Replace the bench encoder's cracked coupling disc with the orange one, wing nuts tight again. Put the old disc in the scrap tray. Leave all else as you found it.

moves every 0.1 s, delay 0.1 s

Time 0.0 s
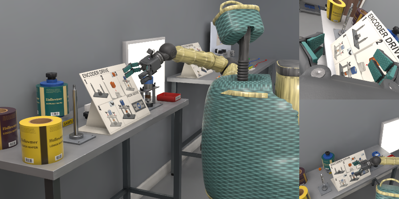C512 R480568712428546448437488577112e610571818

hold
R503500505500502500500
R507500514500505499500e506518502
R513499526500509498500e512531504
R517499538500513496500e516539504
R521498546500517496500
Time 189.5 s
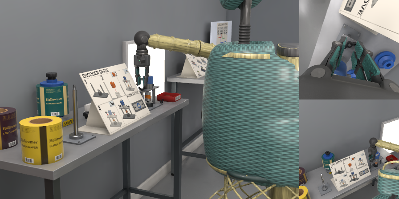C512 R489587790500600500400500492025e603553821

R500499499500448500500
R500500499500448500500
R500500499501449500500
R500500499501449501500
R500500499500449501500
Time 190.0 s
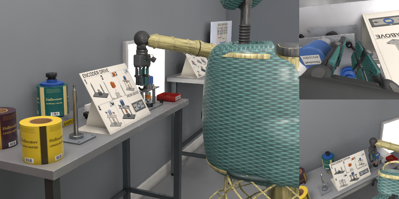C512 R489587790500600500442500418025e603552821

R500499500500448500500
R500499499501454500500e497502500
R499501499501465500500
R500505499500478500500
R500510499
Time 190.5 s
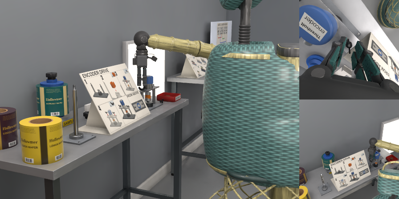C512 R489589790500600500513500401025e603553821

R500512499500498500475
hold
R500501500
hold
hold
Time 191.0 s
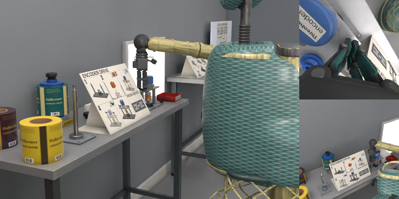C512 R489591790500600500514500401003e603554821

hold
R501499499500522500500
R501499499500543500500
R500499499500551500500
R500499499500552500500
R500499499500552499500
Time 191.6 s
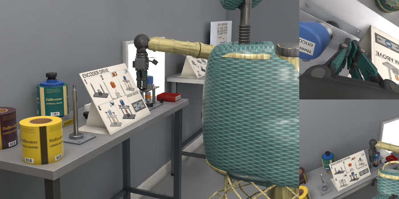C512 R489591790500600500455500411003e603554821

R501499500499551499500
R501499500499551500500
R501499500499552499500e498501500
R500499500499552499500
R500499499499552499500
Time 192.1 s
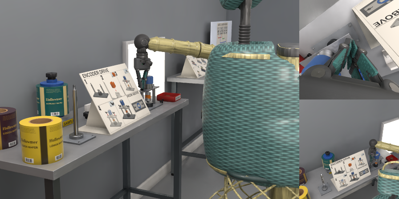C512 R489591790500600501401500488003e603553821

R500499500499551500500
R501499500499551500500
R501499500499552500500
R501499500499548500500
R501499500499537500500
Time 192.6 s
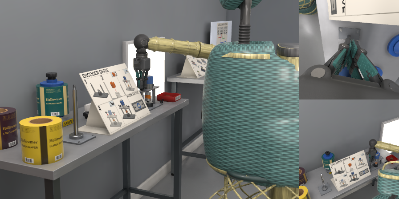C512 R489591790501600501433500575003e603553821

R501499499499525500516
R501499499500512501500
R500499499500503501500
hold
R500498500500494500503
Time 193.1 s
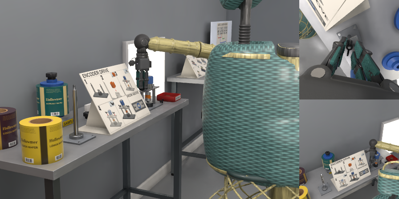C512 R489591790500600500459500591022e604553821

R500491500500474500500e497501500
R500485499500456500500e496499500
R500489498500450500500e498498500
R500496499500449501500e499501500
R500500499501448501500
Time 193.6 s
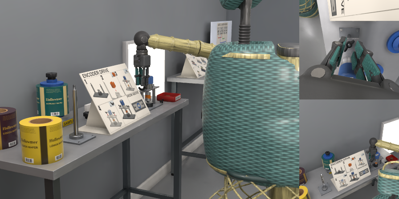C512 R489587790500600500413500549025e603553821

R500500500501448500500
R500500499500449500500
R500499499500449500500
R500499499501449500500
R500500499501449501500
